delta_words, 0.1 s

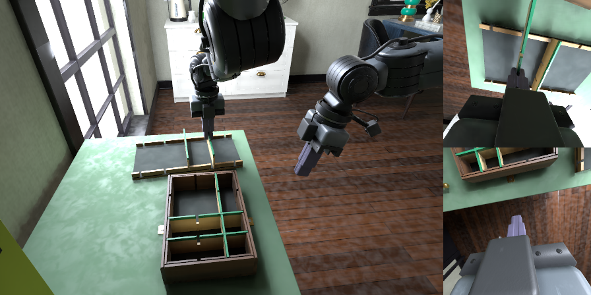R 176 370 447, -25 97 -3, -11 0 99, 0. L -43 432 695, 0 100 0, -98 0 -18, 4. Camera 518, 0 57 82, 100 0 0

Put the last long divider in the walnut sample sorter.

R right 0 tipaway 0 L up 25 near 3 cw 2 close 4
